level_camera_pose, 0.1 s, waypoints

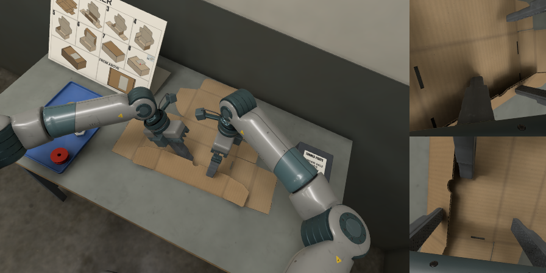R 149 760 368, -1 100 -3, 35 3 94, 128. L 58 791 366, 56 80 -21, 75 -59 -30, 0. Camera 806, 12 86 49, 99 -14 0
R537690342499600497535503594128 L515698341556580479575441470000

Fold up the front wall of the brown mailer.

R538691342500600500535500594128 L514702341553582479576443470000
